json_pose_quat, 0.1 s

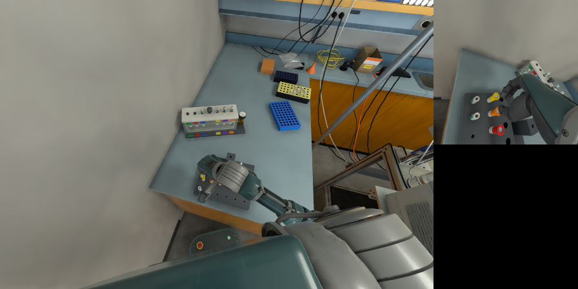R 362 -31 117, 7 1 -100, 87 50 6, 16, tips 15 31 124, 24 62 125, 7 63 125, -10 40 66, -22 39 59. Base. Head -13 58. Camera 119 -18 737, 52 -11 -85, -22 -98 0
{"arm": {"position": [0.362, -0.031, 0.117], "rotation": [0.027, 0.501, 0.865, 0.022], "gripper": 0.016, "thumb": [0.015, 0.031, 0.124], "index": [0.024, 0.062, 0.125], "middle": [0.007, 0.063, 0.125], "ring": [-0.010, 0.040, 0.066], "little": [-0.022, 0.039, 0.059]}, "base": [0.000, 0.000, 0.000], "head": [-0.221, 1.012]}

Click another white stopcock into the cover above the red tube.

{"arm": {"position": [0.323, -0.027, 0.106], "rotation": [0.026, 0.510, 0.859, 0.022], "middle": [0.007, 0.062, 0.125]}, "head": [-0.222, 1.012]}
